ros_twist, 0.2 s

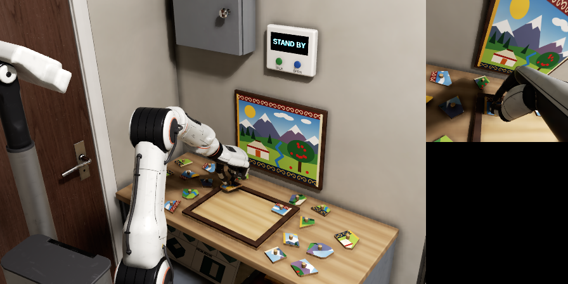R 729 106 60, 15 14 -98, 83 -56 5, 0, tips 21 51 177, 23 80 178, 9 63 92, -14 59 82, -31 59 74. Base. Camera -583 -567 952, 78 44 -45, 47 -88 -5

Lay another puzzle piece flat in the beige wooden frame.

twist: {linear: {x: -0.002, y: -0.003, z: -0.025}, angular: {x: 0.00, y: 0.00, z: 0.00}}
gripper: {position: 0.000}
thumb: {thumb_x: 0.000, thumb_y: 0.000, thumb_z: 0.000}
index: {index_x: 0.000, index_y: 0.006, index_z: 0.000}
middle: {middle_x: 0.000, middle_y: 0.000, middle_z: 0.000}
ring: {ring_x: 0.000, ring_y: 0.000, ring_z: 0.000}
little: {little_x: 0.000, little_y: 0.000, little_z: 0.000}
cmd_vel: {linear: {x: 0.000, y: 0.000}, angular: {z: 0.00}}
